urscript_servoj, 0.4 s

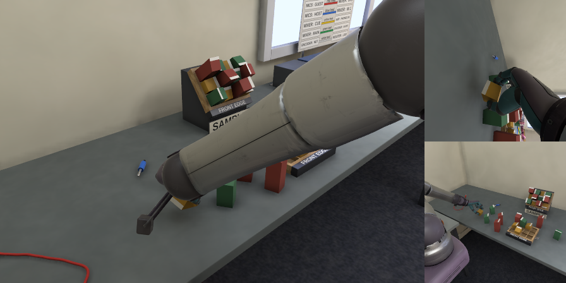R joints -70 77 -45 80 -25 30 68, 582 242 57, 12 -58 -80, 99 3 13, 33, tips 15 22 124, 24 70 125, 6 70 125, -10 42 56, -22 41 51. Torso joints 755. Base. Camera 96 614 502, 65 -60 -46, -67 -74 0
servoj([-1.2239, 1.3519, -0.7806, 1.3998, -0.4329, 0.5219, 1.1803])
rq_move(168)
set_thumb([0.015, 0.022, 0.124])
set_index([0.024, 0.070, 0.125])
set_middle([0.006, 0.070, 0.125])
set_ring([-0.010, 0.042, 0.056])
set_little([-0.022, 0.041, 0.051])
set_torso([0.755])
set_base([0.000, 0.000, 0.0000])

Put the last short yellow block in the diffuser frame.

servoj([-1.1874, 1.2561, -0.7816, 1.5551, -0.3320, 0.2261, 1.3206])
rq_move(208)
set_thumb([0.017, 0.045, 0.118])
set_index([0.023, 0.061, 0.123])
set_middle([0.006, 0.060, 0.122])
set_ring([-0.011, 0.042, 0.056])
set_little([-0.021, 0.041, 0.051])
set_base([0.000, 0.000, -0.0004])
